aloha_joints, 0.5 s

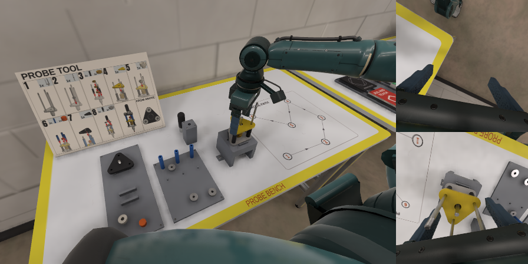R joints 99 68 -105 108 91 -83 8, 425 -337 967, 0 0 -100, -52 85 0, 90. L joints 89 96 -94 136 -94 86 -123, 278 361 967, 0 -1 -100, -29 96 -1, 110. Torso joints 423. Base. Head -26 46. Camera 102 -35 1352, 63 -30 -72, -43 -90 0
[1.551, 1.679, -1.644, 2.378, -1.633, 1.501, -2.147, 1.00, 1.721, 1.193, -1.825, 1.885, 1.590, -1.447, 0.132, 0.82, 0.423, 0.000, 0.000, 0.000, -0.450, 0.798]

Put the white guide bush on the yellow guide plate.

[1.551, 1.679, -1.644, 2.378, -1.633, 1.501, -2.147, 1.00, 1.791, 1.195, -1.762, 1.884, 1.653, -1.561, 0.129, 0.82, 0.423, 0.000, 0.000, 0.000, -0.450, 0.798]
